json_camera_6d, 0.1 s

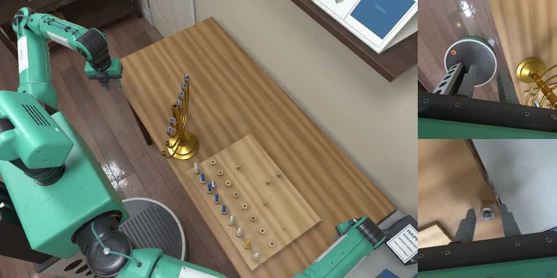R 458 368 1051, 3 47 88, 29 84 -46, 39. L -345 -187 1097, 3 48 88, 100 -5 -1, 34. Base. Camera 1146, -3 -48 -88
{"right": {"position": [0.458, 0.368, 1.051], "rotation": [0.956, -0.270, 0.112, 0.291, 0.838, -0.462], "gripper": 0.039}, "left": {"position": [-0.345, -0.187, 1.097], "rotation": [-0.035, -0.878, 0.478, 0.999, -0.046, -0.010], "gripper": 0.034}, "base": [0.000, 0.000, 0.000]}

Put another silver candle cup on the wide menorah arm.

{"right": {"position": [0.459, 0.370, 1.055], "rotation": [0.956, -0.272, 0.111, 0.292, 0.838, -0.461], "gripper": 0.039}, "left": {"position": [-0.346, -0.187, 1.097], "rotation": [-0.035, -0.877, 0.479, 0.999, -0.045, -0.010], "gripper": 0.034}, "base": [0.000, 0.000, 0.000]}
